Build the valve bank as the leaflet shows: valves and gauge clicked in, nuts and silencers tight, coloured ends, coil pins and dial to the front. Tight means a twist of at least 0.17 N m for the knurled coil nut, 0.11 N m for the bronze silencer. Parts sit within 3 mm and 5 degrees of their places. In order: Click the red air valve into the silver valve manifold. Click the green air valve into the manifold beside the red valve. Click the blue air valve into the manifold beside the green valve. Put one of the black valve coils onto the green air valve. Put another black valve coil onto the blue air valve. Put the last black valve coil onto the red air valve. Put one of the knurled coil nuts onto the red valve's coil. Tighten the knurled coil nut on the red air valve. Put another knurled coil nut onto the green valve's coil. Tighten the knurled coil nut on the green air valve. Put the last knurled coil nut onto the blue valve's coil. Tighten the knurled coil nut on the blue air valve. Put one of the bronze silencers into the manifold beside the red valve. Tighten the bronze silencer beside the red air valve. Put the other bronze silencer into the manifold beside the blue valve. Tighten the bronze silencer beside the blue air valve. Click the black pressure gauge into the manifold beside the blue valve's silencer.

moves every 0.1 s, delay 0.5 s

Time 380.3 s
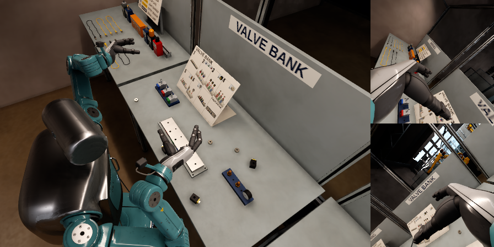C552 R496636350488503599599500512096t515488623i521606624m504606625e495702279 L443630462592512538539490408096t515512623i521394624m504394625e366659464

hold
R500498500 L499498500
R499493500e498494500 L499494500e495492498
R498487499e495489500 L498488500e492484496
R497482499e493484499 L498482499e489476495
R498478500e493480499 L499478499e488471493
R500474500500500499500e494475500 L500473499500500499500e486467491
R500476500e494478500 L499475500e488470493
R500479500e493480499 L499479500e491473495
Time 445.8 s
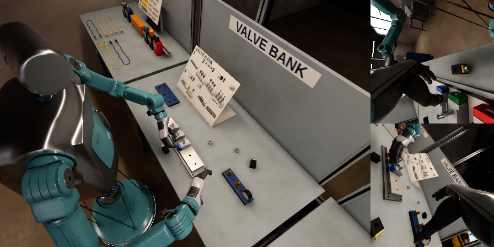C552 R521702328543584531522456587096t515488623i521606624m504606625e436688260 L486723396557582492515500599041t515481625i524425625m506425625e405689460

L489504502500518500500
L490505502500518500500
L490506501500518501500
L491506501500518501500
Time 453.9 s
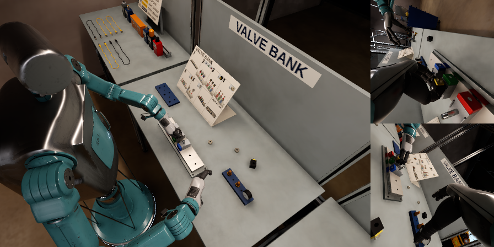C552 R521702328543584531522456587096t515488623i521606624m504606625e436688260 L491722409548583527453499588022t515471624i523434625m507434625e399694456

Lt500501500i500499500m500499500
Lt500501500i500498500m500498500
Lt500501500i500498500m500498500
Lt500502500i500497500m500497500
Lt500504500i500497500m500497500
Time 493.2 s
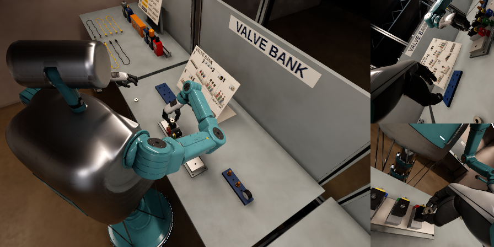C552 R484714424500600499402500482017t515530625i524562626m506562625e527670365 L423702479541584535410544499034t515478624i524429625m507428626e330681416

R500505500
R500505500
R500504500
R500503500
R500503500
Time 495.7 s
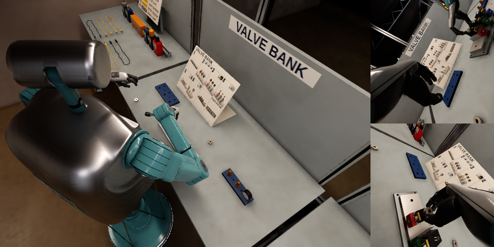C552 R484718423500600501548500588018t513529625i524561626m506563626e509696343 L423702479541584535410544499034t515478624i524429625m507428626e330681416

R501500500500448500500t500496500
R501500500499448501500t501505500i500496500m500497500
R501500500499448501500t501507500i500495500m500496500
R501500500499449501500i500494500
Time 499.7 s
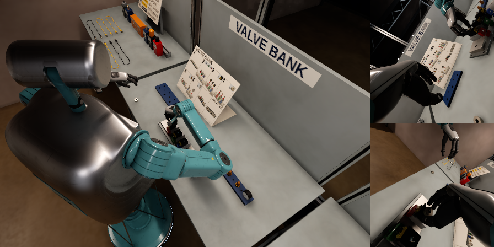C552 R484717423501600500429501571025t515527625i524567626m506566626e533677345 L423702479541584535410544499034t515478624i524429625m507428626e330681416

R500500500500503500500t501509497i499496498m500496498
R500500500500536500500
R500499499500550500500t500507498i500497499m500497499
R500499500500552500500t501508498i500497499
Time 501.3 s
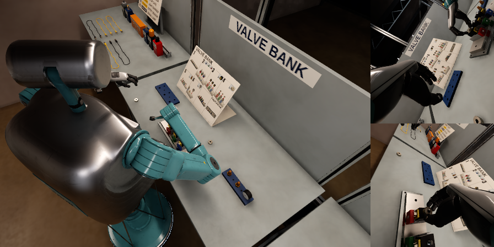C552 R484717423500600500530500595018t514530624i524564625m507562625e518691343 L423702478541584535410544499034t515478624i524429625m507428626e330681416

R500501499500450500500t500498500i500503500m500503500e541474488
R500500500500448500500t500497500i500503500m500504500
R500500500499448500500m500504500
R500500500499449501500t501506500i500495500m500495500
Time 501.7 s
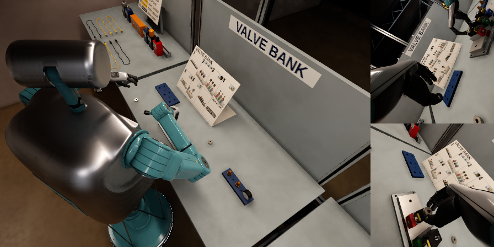C552 R484717424500600500540500591021t514528624i524564625m507563625e513693345 L423702479541584535410544499034t515478624i524429625m507428626e330681416

R501500500499449501500t501506500i500495500m500495500
R501499500500449501500t501506500i500495500m500494500
R500499501500448501500t501500500i500495500m500500499
R499500501499448501500t500504499i500498499m500497499
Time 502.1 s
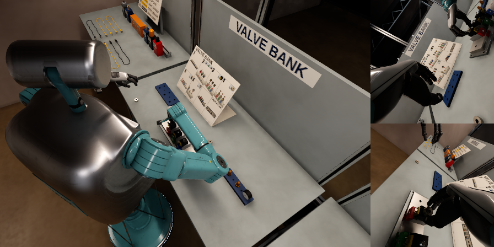C552 R484718423502600500461501592028t514526624i524568625m507568625e532681341 L423702479541584535410544499034t515478624i524429625m507428626e330681416

R499500500499449501500t500508498i499497499m500496499
R500499500500464500500t499513496i499496498m500495498
R500499500500503500500
R500500500499536500500i499495499m499495498
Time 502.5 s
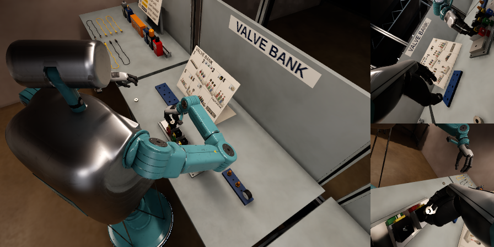C552 R484718423501600501408501540020t516529625i524564626m507564626e535672351 L423702479541584535410544499034t515478624i524429625m507428626e330681416

R500500499500549500500t500508498i499497499m499496499
R500499500500551500500t502508498i499496499
R500499500500551500500t502509498m500494498e504513469
R500500500501551500500t502510498i499495499
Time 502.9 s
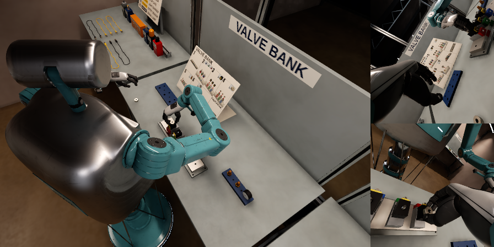C552 R484718424501600501400501500018t515530624i524563625m507563625e531670360 L423702479541584535410544499034t515478624i524429625m507428626e330681416

R500500500501552501500
R500499500501552501500t502511497
R500500501500551500500
R500500501500551500500
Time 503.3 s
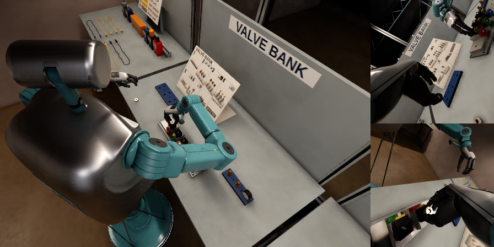C552 R484718423501600499426501567018t514531624i524563625m506563626e536674346 L423702479541584535410544499034t515478624i524429625m507428626e330681416

R500500500500552499500
R500499500500544499500t501507498i500497499m500497499
R500499500500524499500t500501500i500499500m500499500
Rt500499500i500501500m500501500
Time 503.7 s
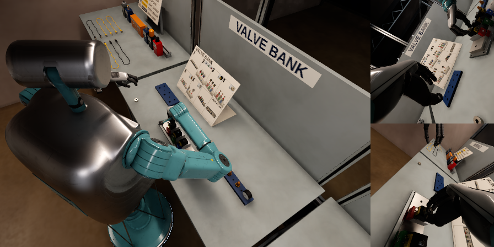C552 R484718423500600500483500598018t514531624i524563626m506563626e531681341 L423702479541584535410544499034t515478624i524429625m507428626e330681416

Rt500499500i500502500m500502500
R500500500t500498500i500503500m500502500
Rt500498500i500503500m500503500
Rt501495500i500505500m500505500
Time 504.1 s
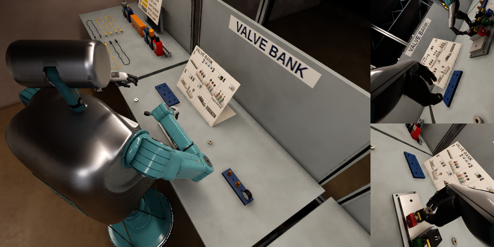C552 R484718423500600501547500588018t514530624i524563626m506563626e516692345 L423702479541584535410544499034t515478624i524429625m507428626e330681416

Rt501496500i500503500
R500500500500487500500m500502500
R500501500499467500500
R501501500499453500500
R501500500500449501500
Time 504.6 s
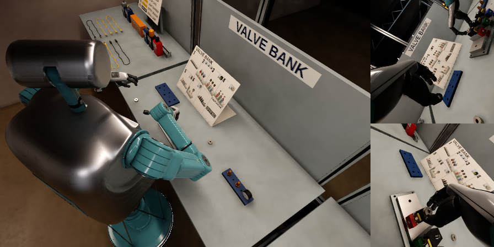C552 R484717423501600501549499587024t514528625i524566626m506566626e514692346 L423702479541584535410544499034t515478624i524429625m507428626e330681416

R500499500500449501500
R500499500500449501500t500502500i500498500m500498500
R501500500500449501500t500507500i500494500m500494500
R501500500500449501500
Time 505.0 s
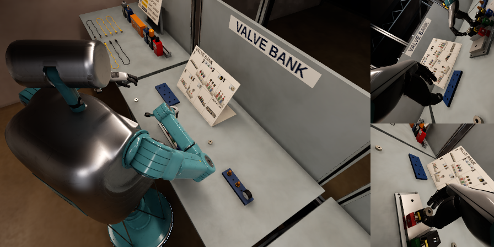C552 R484718423501600500528500596031t515524625i524569626m506569626e519690344 L423702479541584535410544499034t515478624i524429625m507428626e330681416

R501499501500449501500t500506500i500494500m500494500
R500499501499449501500t500501500i500493500m500499500
R499499500499449501500t500503499i499497499m500498499
R499500500500449500500t500507497i499497498m500497498
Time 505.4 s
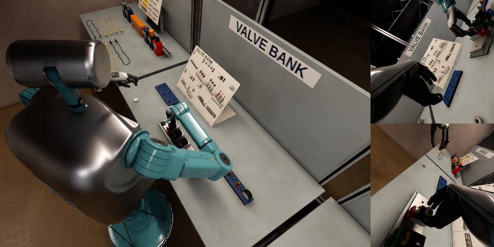C552 R484718423501600500455501589030t515524625i524569626m506569626e533679342 L423702479541584535410544499034t515478624i524429625m507428626e330681416

R500500500500475500500t501512497i499496498m500495498
R500499501500515500500t500513496
R500499500500542499500t500512497
R500499499501551500500
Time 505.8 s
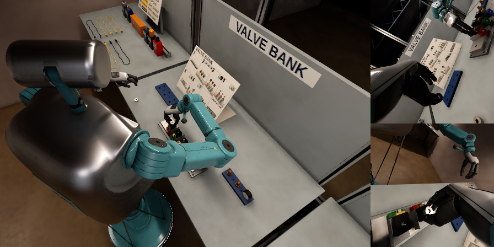C552 R484718423501600500403501526020t515529625i525562626m506564626e533670357 L423702479541584535410544499034t515478624i524429625m507428626e330681416

R500500500501552500500t502510498
R500500500500551501500m499494498
R500499500501551501500
R500499500501551500500
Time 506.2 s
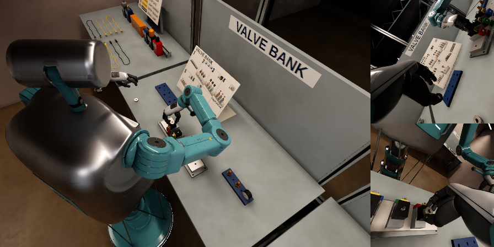C552 R484718424500600500400501505018t515530624i524562625m507563625e532669359 L423702479541584535410544499034t515478624i524429625m507428626e330681416

R500500500501551500500
R500500501501552500500
R500499501500552500500
R500499501500552500500m500496498
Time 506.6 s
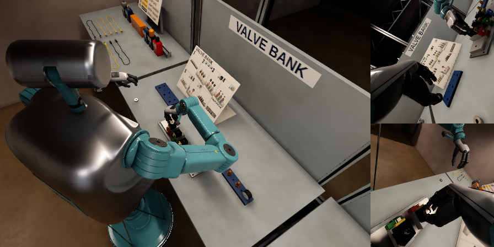C552 R484718423501600499437501578018t515531624i524563626m506563626e536675343 L423702479541584535410544499034t515478624i524429625m507428626e330681416

R500500500500538500500t501505499i499498499m500498499
R500500500500517499500t500501500i500501500m500501500
R501500500500491499500t500499500m500501500
R501501500499468499500t500498500i500502500m500502500
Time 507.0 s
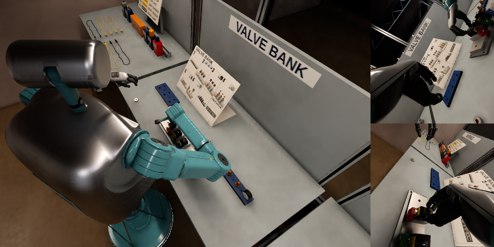C552 R484718423500600500497500600017t515531625i524563626m506563626e529683342 L423702479541584535410544499034t515478624i524429625m507428626e330681416

R500501500499454500500t500498500i500502500m500502500
R500501500499449500500t500497500i500504500m500504500
R500500499500448500500t500496500i500505500m500505500
R500500499500448501500t500500499i500501500m501501500
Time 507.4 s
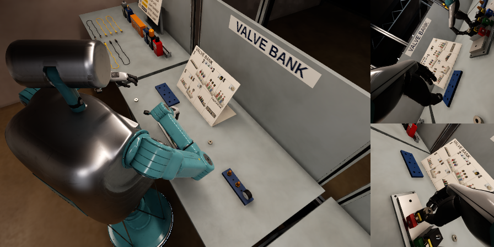C552 R484718423500600501547499588019t515529625i524563626m506564626e518690346 L423702479541584535410544499034t515478624i524429625m507428626e330681416

R501500500499448501500t500508500i499494500m501495500
R501500501499448501500t500507500i499494500m500495500
R500499501500449501500i500494500m500494500
R499499500500449501500t500503499i500498499m500499499
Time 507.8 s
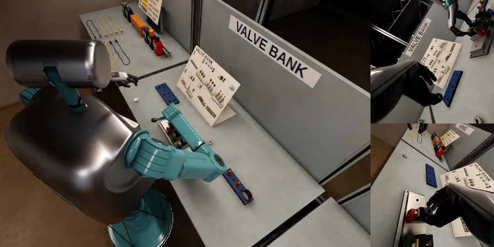C552 R484718423501600500492500600024t515527625i524566626m506566626e529683342 L423702479541584535410544499034t515478624i524429625m507428626e330681416

R499499500499448501500t500507498i499496499m500498499
R499500500499448501500t500511496i499495498m500497498
R499499500500475501500t500512496m500496498
R499499500500515500500i499494498m500495498
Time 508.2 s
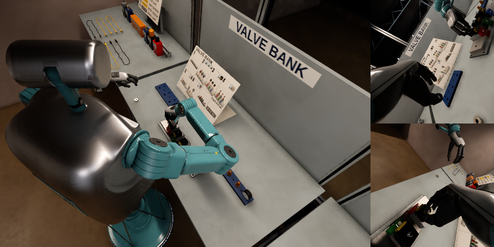C552 R484718423502600500426501567020t515529625i524565626m507565626e537672346 L423702479541584535410544499034t515478624i524429625m507428626e330681416

R500499499500542499500
R500499500500551500500
R500499500500552501500
R500499500501551501500
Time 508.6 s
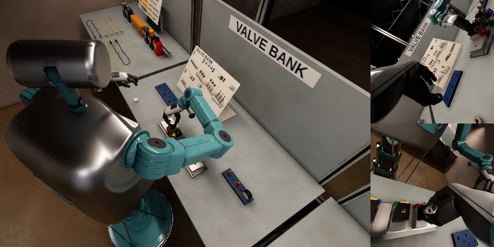C552 R484718423500600500400500498018t516530625i524563626m506564625e532667361 L423702479541584535410544499034t515478624i524429625m507428626e330681416

R500499500501551500500
R500499500500551500500
R500499501501552501500
R500499501501552500500
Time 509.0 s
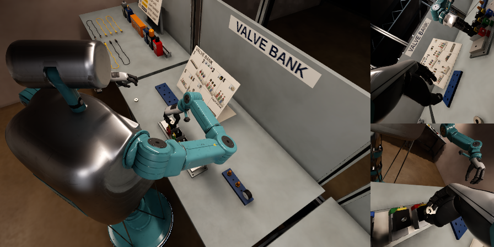C552 R484718423501600500413501549018t514531624i524563625m507564625e537670348 L423702478541584535410544499034t515478624i524429625m507428626e330681416

R500499501500552500500
R500499501500552500500t503511498
R500499501500538499500t501505499i500498499m500498499
R500499500500517499500t500501500i500501500m500501500
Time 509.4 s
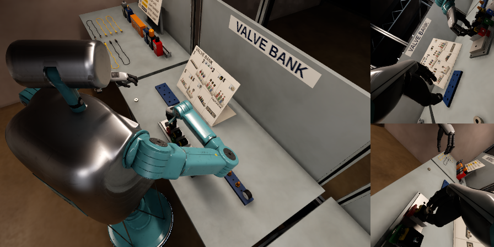C552 R484718423501600499469501595018t514531624i524563625m507564625e533679342 L423702479541584535410544499034t515478624i524429625m507428626e330681416

Rt500499499
Rt500499499i500502500m500502500
Rt500498500i500502500m500502500
Rt500497500i500504500m500504500
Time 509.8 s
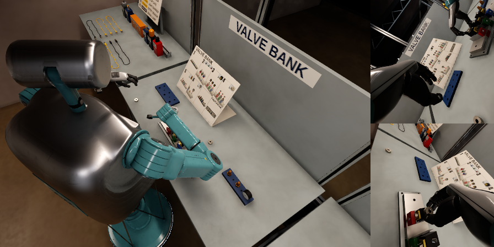C552 R484718423499600500542500591018t514531624i524563625m507564625e519689347 L423702479541584535410544499034t515478624i524429625m507428626e330681416

Rt500496500i500504500
R500500500500497500500
R500500500500479500500t501498500
R501500500499460500500
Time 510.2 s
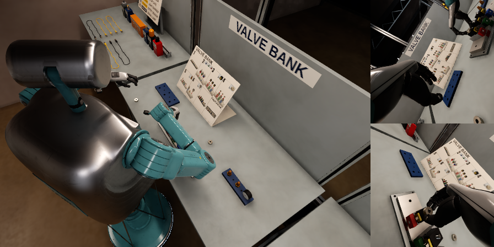C552 R484718423500600501549499587022t514528624i524565625m507565625e518690347 L423702479541584535410544499034t515478624i524429625m507428626e330681416

R501501500499451500500
R501500500500449500500e536469491
R500500499500449501500
R501499500500449501500t500503500i500498500m500497500
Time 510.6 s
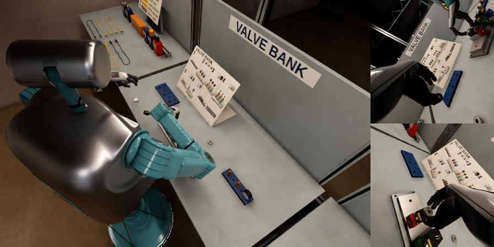C552 R484718423500600500537500593029t514525624i524569625m507569625e521688346 L423702479541584535410544499034t515478624i524429625m507428626e330681416

R501500500500449501500t500505500i500496500m500495500
R501500501500449501500i500496500
R501499501500449501500t500504500i500495500m500495500
R500499501500449501500t500501500i500495500m499500500
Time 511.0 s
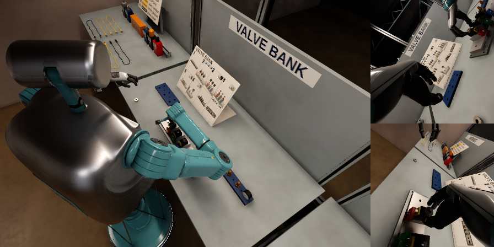C552 R484718423501600500474501597030t515524624i524569625m507569625e532680343 L423702479541584535410544499034t515478624i524429625m507428626e330681416

R499499500499449500500t500498500i500495500m500501500
R499499500499455500500t500502500i499500500m500499500
R500500500500490500500t500507498i499499499m500496499
R501501500500529500500t501512497i499498499m500494498
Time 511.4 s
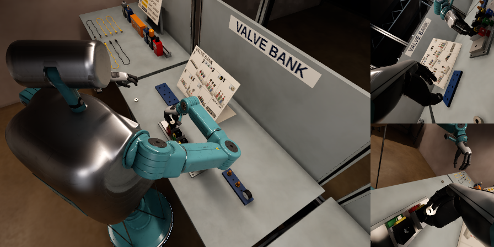C552 R484718423501600500411501545021t515529624i524565625m507564625e538668351 L423702479541584535410544499034t515478624i524429625m507428626e330681416

R501501499500548500500t501510498
R500500499500551500500
R500500500501551500500t501509498i499496499
R500500500501551500500
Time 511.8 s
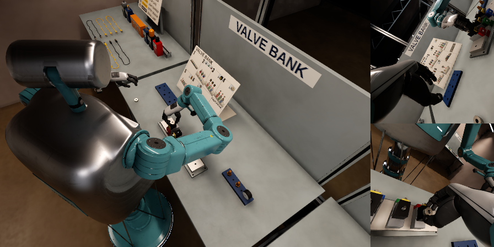C552 R484718424500600500400500496020t515528624i524563625m506563625e532666362 L423702479541584535410544499034t515478624i524429625m507428626e330681416

R500500500501551500500
R499500500501552500500
R499500501501552500500
R500500501501552500500
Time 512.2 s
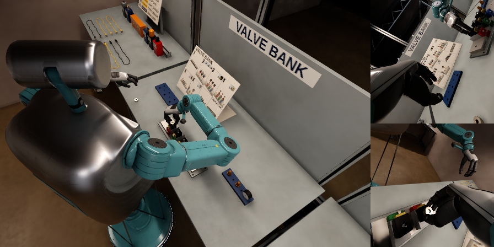C552 R484718423501600499417501555019t515530624i524563625m507563625e538668351 L423702479541584535410544499034t515478624i524429625m507428626e330681416

R500500501501552500500
R500500500500548500500t501507498i500497499m500496499
R500499500500530499500t500502500i500499500m500499500
R500500500500508499500t500499500i500501500m500501500
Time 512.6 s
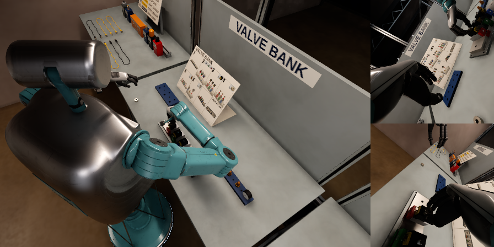C552 R484718423500600500486500599018t514530624i523563625m507563625e534678343 L423702479541584535410544499034t515478624i524429625m507428626e330681416

R500500500500481499500t500499500i500502500m500501500
R501500500499460499500t501498500i500502500m500502500
R501501500499451500500t500498500i500503500m500503500
R500500500500449500500t500496500i500504500m500504500
